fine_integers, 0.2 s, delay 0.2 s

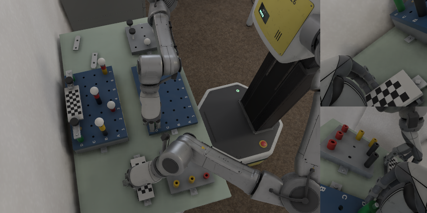R 572 138 53, 1 0 -100, 26 97 0, 14, tips 16 34 134, 26 65 136, 6 65 135, -11 46 63. L 670 324 28, 1 0 -100, -100 0 -1, 52, tips 13 -14 134, 26 -83 136, 7 -82 136, -11 -43 71. Base. Camera 656 526 946, -12 -44 -89, -96 26 0
57177,13769,5299,4103,31080,-65,1450,1584,3411,13418,2594,6508,13597,649,6453,13532,-1065,4561,6333,66998,32370,2801,-22204,22197,-108,5198,1262,-1430,13412,2582,-8263,13583,653,-8233,13577,-1069,-4324,7077,0,0,0

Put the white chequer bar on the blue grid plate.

57161,13710,5209,4113,31078,-88,0,1663,4053,13312,2505,6072,13477,643,6291,13464,-1063,4564,6324,66977,32382,2735,-22207,22201,-98,3626,1367,-2240,13325,2583,-8121,13482,654,-8077,13465,-1069,-4324,6777,-6,-3,3
